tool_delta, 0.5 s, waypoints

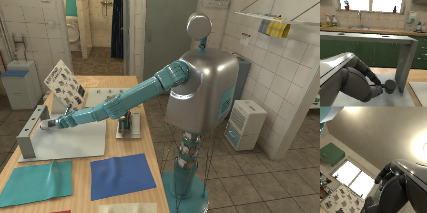R 132 536 1395, -84 37 -40, -34 -93 -16, 22, tips 17 21 106, 17 73 108, 6 44 74. L -578 705 917, -43 69 58, 85 11 51, 0, tips 15 -37 124, 19 -54 125, 6 -45 62. Base. Camera 740, 4 49 87, 100 -8 0

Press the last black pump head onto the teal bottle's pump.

R500500500500500500501t500500500i500500500m500500500 L492515489500500500500t504489496i500512495m500500500 B500500500
